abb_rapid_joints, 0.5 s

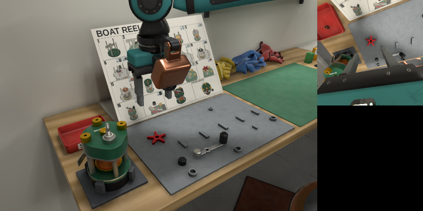R joints -13 11 88 0 81 -122, 748 162 134, 0 0 -100, -71 -70 0, 66. Camera 579 667 409, 26 -83 -49, -96 -29 -2
MoveAbsJ [-13.3,10.5,87.8,-0.1,81.4,-121.5], vmax, fine, tool0;
g_MoveTo 66.4;

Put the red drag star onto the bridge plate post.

MoveAbsJ [-12.9,11.6,95.8,-0.1,72.4,-126.2], vmax, fine, tool0;
